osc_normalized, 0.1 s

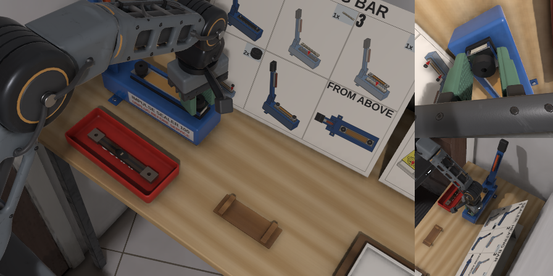R 562 22 91, 0 0 -100, -97 23 0, 33. Camera 107 -375 815, 45 37 -81, 65 -76 2

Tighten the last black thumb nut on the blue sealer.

[0.000, 0.000, 0.000, 0.000, 0.000, 0.000, 0.19]
